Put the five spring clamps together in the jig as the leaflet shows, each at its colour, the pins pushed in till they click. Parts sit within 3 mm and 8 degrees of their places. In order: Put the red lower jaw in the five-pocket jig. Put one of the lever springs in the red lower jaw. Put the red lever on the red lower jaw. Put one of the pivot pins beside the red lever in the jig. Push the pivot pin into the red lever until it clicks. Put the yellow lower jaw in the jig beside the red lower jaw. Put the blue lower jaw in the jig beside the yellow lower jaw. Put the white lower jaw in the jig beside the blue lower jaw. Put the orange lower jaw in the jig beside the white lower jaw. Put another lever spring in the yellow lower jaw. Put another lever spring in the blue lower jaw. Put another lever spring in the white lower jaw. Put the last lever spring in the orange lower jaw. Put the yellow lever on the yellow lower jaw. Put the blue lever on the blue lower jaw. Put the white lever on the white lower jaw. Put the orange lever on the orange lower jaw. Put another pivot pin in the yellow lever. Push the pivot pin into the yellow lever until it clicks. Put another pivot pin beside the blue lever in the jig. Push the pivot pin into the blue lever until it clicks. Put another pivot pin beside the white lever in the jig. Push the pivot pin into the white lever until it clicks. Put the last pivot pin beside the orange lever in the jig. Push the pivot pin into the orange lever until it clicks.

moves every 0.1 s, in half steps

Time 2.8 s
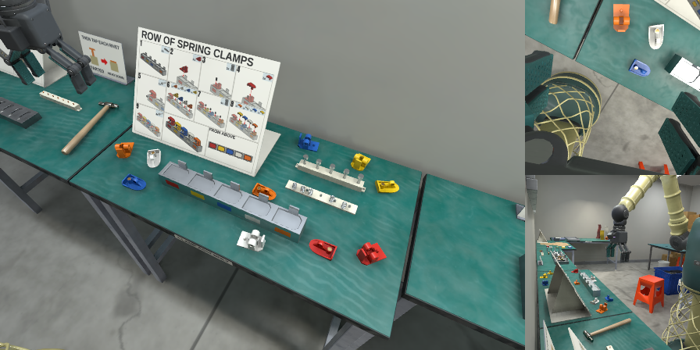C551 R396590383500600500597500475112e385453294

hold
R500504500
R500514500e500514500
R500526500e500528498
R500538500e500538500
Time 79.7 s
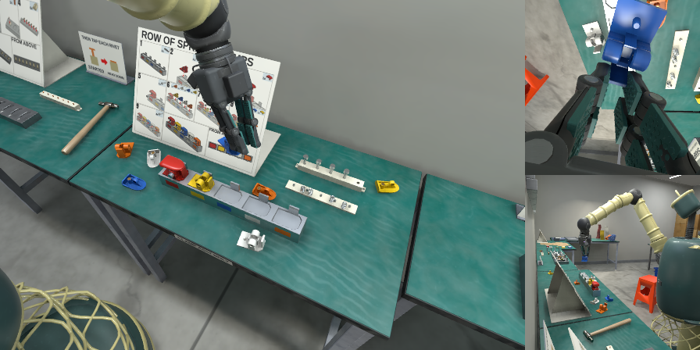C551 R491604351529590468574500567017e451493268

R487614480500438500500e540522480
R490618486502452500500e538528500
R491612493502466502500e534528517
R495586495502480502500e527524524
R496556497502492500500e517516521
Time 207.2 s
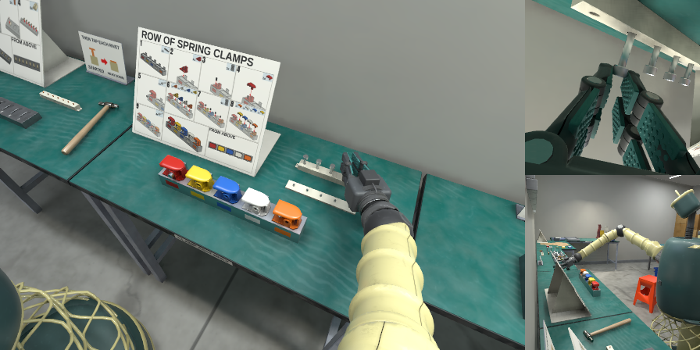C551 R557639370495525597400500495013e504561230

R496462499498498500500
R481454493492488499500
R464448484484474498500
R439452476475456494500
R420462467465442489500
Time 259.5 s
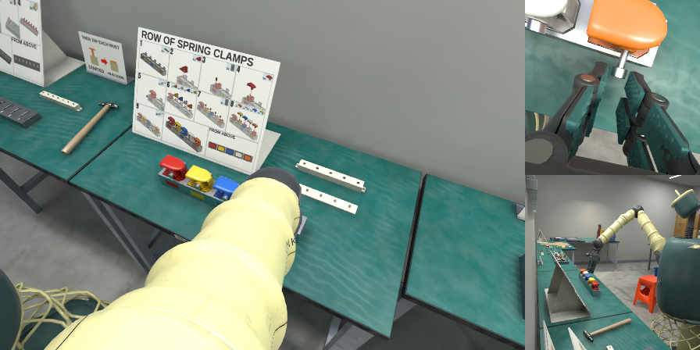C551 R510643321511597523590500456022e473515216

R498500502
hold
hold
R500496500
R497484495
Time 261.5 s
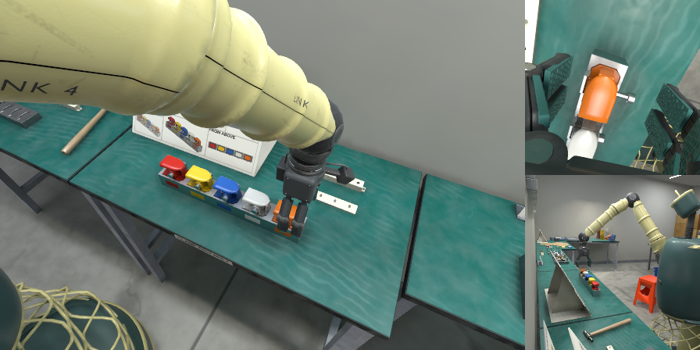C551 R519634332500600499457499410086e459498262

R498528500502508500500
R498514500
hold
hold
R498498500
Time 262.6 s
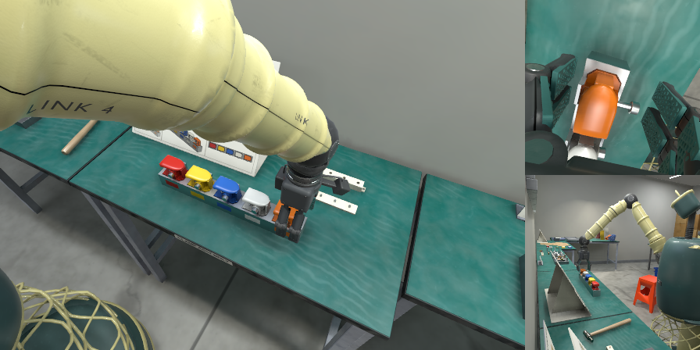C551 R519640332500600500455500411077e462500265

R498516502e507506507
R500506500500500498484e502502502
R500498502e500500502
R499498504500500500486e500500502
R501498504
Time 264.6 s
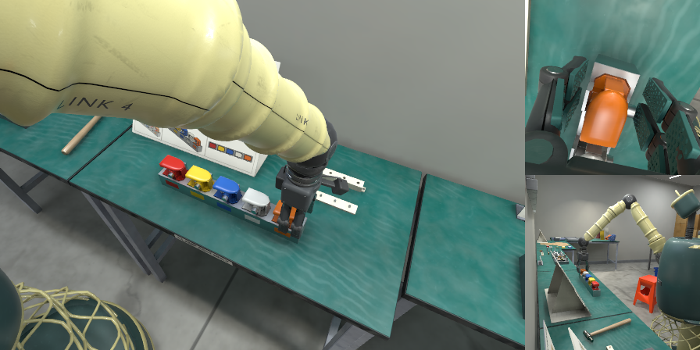C551 R519642334500600500455500411064e463501267

hold
hold
hold
R500486500
R500474500
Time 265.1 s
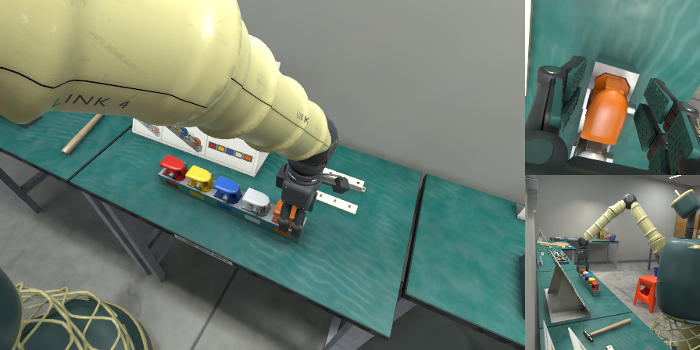C551 R520640334500600500455500411062e462501267

R498464502
R496458501500500500503
R496446497e480482473
R497430491500500500496e475478464
R494416485e466472458
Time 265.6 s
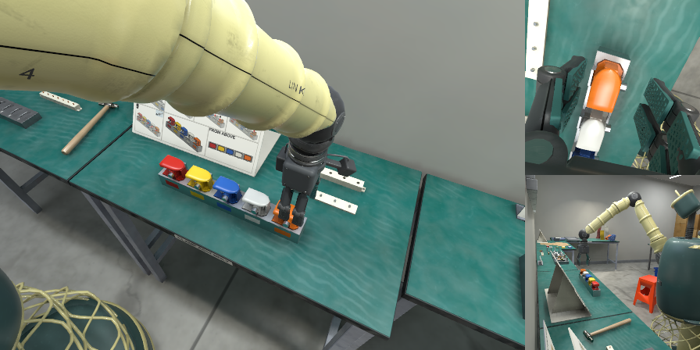C551 R519625332500600500455501411060e457496260

R491412482e462470458
R490438484
R494470489
R499496496
R500506498
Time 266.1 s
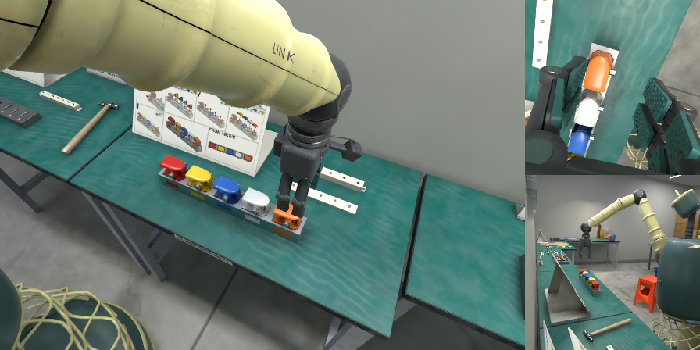C551 R517614329500600500455500411060e450491253

hold
hold
hold
hold
hold
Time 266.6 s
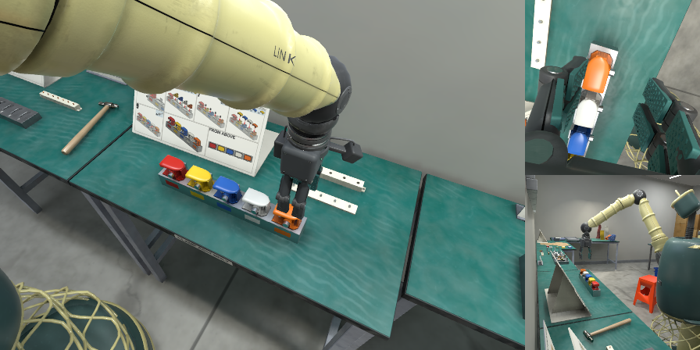C551 R517615329500600500455500411060e450491253

hold
hold
hold
hold
hold
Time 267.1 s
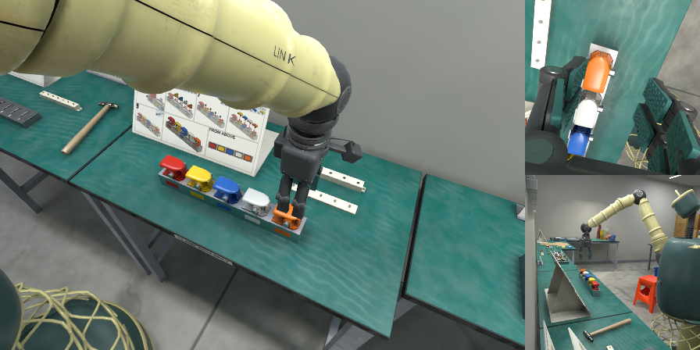C551 R517615329500600500455500411060e450491253

done
